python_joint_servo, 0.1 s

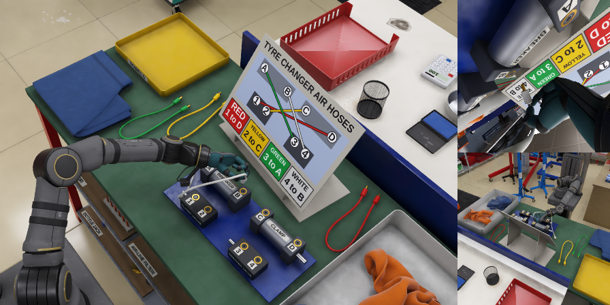R joints 126 -56 128 88 -64 35 20, 627 -25 139, 18 -98 -3, 93 18 -31, 0, tips 15 29 91, 16 45 93, 5 37 56. Torso joints 531. Base. Camera 36 -594 1315, 41 45 -80, 77 -63 4
arm.servo_j([2.204, -0.976, 2.233, 1.531, -1.111, 0.612, 0.356])
arm.gripper.move(0.000)
arm.move_thumb(0.015, 0.029, 0.091)
arm.move_index(0.016, 0.045, 0.093)
arm.move_middle(0.005, 0.037, 0.056)
torso.move(0.531)
base.move(0.000, 0.000, 0.000)

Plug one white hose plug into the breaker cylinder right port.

arm.servo_j([2.267, -1.040, 2.298, 1.416, -1.028, 0.753, 0.244])
arm.gripper.move(0.001)
arm.move_thumb(0.015, 0.034, 0.089)
arm.move_index(0.017, 0.039, 0.090)
